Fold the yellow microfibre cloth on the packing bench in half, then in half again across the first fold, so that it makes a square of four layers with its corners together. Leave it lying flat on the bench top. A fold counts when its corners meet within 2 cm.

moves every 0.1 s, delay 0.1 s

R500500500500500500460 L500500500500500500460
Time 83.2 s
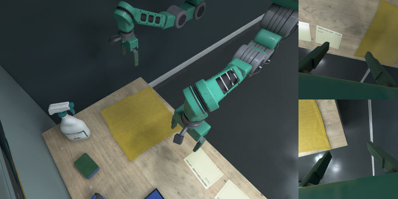C555 R474663431500600500438500578104e538636491 L533655315500600500438500578104e596619380

R496501493499500501460 L494501500499501501460
R490502482498500503460 L484504499498501503460
R484502470497500504500e486508482 L473506498497502505500e495505499
R478503461495500506500 L465508497496503506460
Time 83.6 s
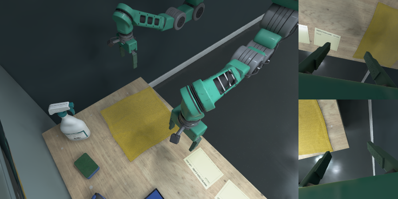C555 R472664428498600499438500578104e536637488 L530656315498600499439500579097e595620380

R476504457494499507460 L461509497495504507460
R475504455494499507460e485503477 L460509497495504508460e492506499
R476504455494500507460 L460509498495504508500
R476504455494500507465 L460509498495503507500
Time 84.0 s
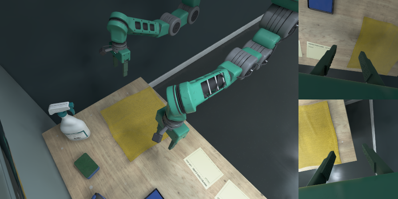C555 R461665409489599492437500578071e529640478 L513660314487599492443499582057e590622379

R475504455493500507500 L459509497495503507500
R475504454493499507500 L459509497495504508500
R475504454494499508500 L460509497495504508500
R475504454494500508500 L460510498495504508500
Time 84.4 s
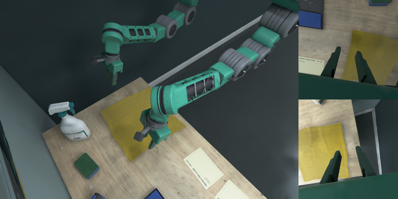C555 R452667392481597485437500578040e523638469 L498664313479597487447499585040e584623379

R476504455493500507500 L460509497495504508500
R476503456493500507500 L460509497495504508500
R479503462494499507500 L465508498496503507500
R484502470495499505500 L474506498497502505500
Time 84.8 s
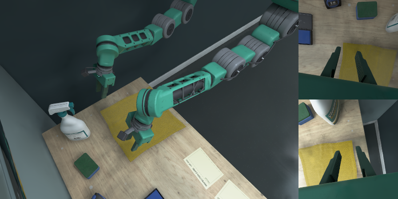C555 R441669372471593476437500577040e518631459 L479668312467593482452500588040e577622378

R491502481497500503500 L484504499498501503500
hold
L499501500499500501500
L500500500
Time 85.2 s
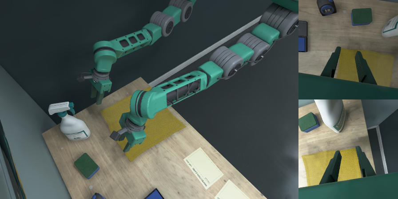C555 R437669365468591473437500577040e516625455 L473669312463591481453500589040e574620378

R499500500
hold
hold
R501502500 L501501500
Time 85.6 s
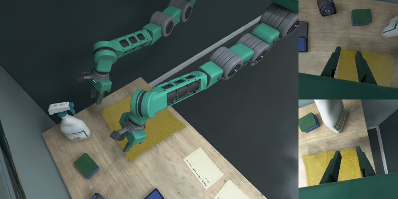C555 R437669365467591473437500577040e516626455 L473669312463591480453500589040e574620378

R500506500e499501500 L501505500e500507500
R500512500e500512501 L500512500e500514499
R500520501e500522501 L500521500e500521500
R501527501e501528501 L500527500e500526500
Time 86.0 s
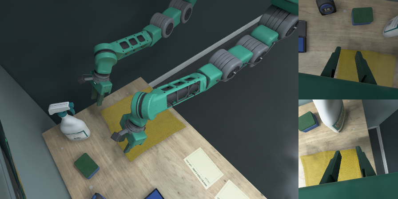C555 R437673365467591473437500577040e516627455 L473673311463591480453500589040e575623378

R500529500e501527501 L500530500e500527500
R500528499e500526500 L500529500e500526500
R500524500e500524500 L500524500e500524500
R500523500e500524500 L500523500e500524500
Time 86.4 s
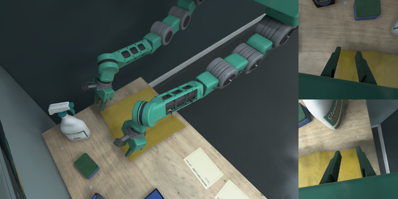C555 R437684365468591473437500577040e516639455 L473684312463591480453500589040e575634378

R500524500e500523500 L500523500e500524500
R500520500e500521500 L500520500e500522500
R500513500e500517500 L500512500e500517500
hold
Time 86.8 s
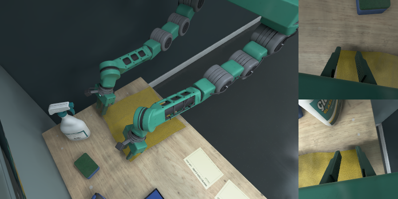C555 R437693365468591473437500577040e516648455 L474693312463591480453500589040e575644378

hold
hold
hold
hold
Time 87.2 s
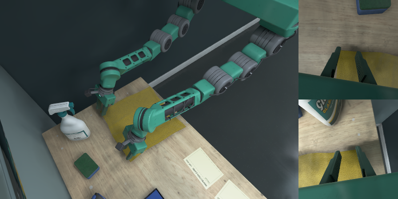C555 R437694365467591473437500577040e516650455 L473694311463591480453500589040e574646378

L500501500
R500507500 L500507500
R500515499 L500516500
R500520500 L500521500
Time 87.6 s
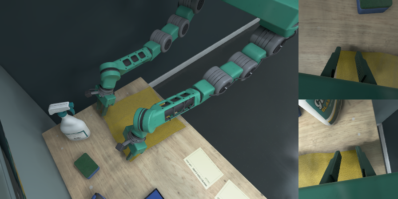C555 R437696365468591473437500577040e516651455 L473696311463591480453500589040e575646378

R500517500 L500518500500501500500
L499511499
L500507499
L500505500
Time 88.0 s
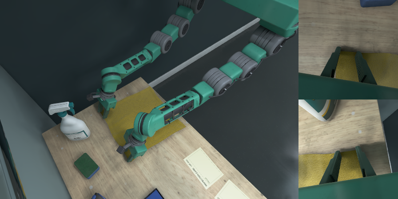C555 R437702365468591473437500577040e516653456 L473703311463591480454500589040e575648378

R500501500 L500504500
R500503500 L501504501
R500504500 L501505501
hold
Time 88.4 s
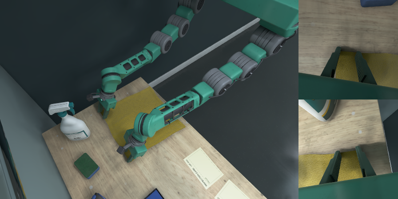C555 R437702365468591473437500577040e516653456 L473703311462590480454500589040e575649378

hold
R500501500
R500502500
hold
R501503501
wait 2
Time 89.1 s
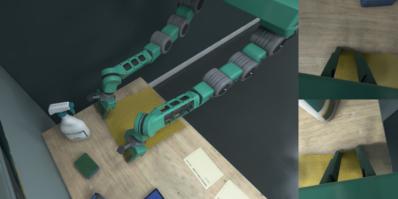C555 R437703365467591473437500577040e517653456 L473703311462590480454500589040e575649378

R500503501500499500490 L501505501501500500490
R500503500500499500490 L501505501501500500490
R501504501500500500490 L501505501500500499490
R501504501
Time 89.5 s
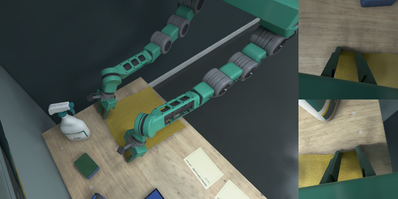C555 R437703365467590472436500577040e516654456 L473703311462590481454500589040e575649378

hold
R500503501501500500490
R500503501501500500490
R501503501500500500490 L501504501500500500490
